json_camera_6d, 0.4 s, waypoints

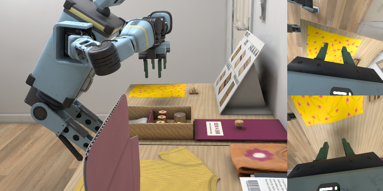R 41 -88 1467, 5 96 29, 99 -1 -13, 44. L 76 -144 1701, 5 95 30, 99 -1 -12, 44. Base. Camera 467, -5 -95 -29
{"right": {"position": [0.041, -0.088, 1.467], "rotation": [0.118, -0.296, 0.948, 0.992, -0.009, -0.126], "gripper": 0.044}, "left": {"position": [0.076, -0.144, 1.701], "rotation": [0.109, -0.301, 0.947, 0.993, -0.011, -0.118], "gripper": 0.044}, "base": [0.000, 0.000, 0.000]}

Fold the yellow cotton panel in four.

{"right": {"position": [0.054, -0.100, 1.535], "rotation": [0.109, -0.297, 0.949, 0.993, -0.012, -0.118], "gripper": 0.044}, "left": {"position": [0.077, -0.144, 1.701], "rotation": [0.110, -0.298, 0.948, 0.993, -0.014, -0.119], "gripper": 0.044}, "base": [0.000, 0.000, 0.000]}
